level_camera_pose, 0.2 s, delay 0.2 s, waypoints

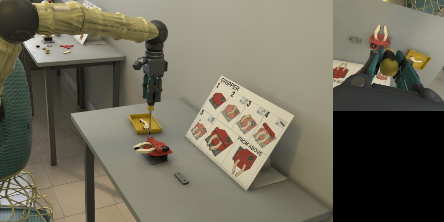R -18 525 1297, 0 100 0, -39 0 92, 31. Base. Camera 769, 3 41 91, 100 -7 0
R495631574500600500461500592031 B500500500

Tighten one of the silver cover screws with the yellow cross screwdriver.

R496631574500600500403500525000
